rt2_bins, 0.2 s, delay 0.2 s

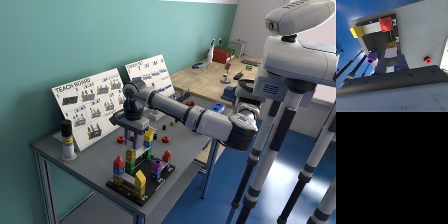R 620 351 1041, 1 0 -100, 99 -15 1, 27. Base. Camera 292 1009 1579, 26 -85 -47, -93 -35 12

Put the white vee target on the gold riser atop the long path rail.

0 128 128 126 128 128 128 255 128 128 128
